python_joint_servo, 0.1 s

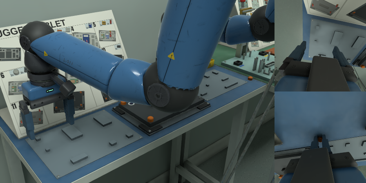R joints -8 18 70 0 -89 8, 542 -152 15, 0 0 -100, -1 -100 0, 16. L joints 19 7 95 0 -102 -20, 457 349 67, 0 0 -100, -1 -100 0, 94. Torso joints 751. Base. Camera -173 591 487, 69 -57 -45, -64 -77 0
right.servo_j([-0.138, 0.323, 1.225, -0.002, -1.549, 0.144])
right.gripper.move(0.016)
left.servo_j([0.339, 0.123, 1.661, -0.002, -1.783, -0.344])
left.gripper.move(0.094)
torso.move(0.751)
base.move(0.000, 0.000, 0.000)

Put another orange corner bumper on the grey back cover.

right.servo_j([-0.138, 0.322, 1.233, -0.002, -1.557, 0.144])
right.gripper.move(0.000)
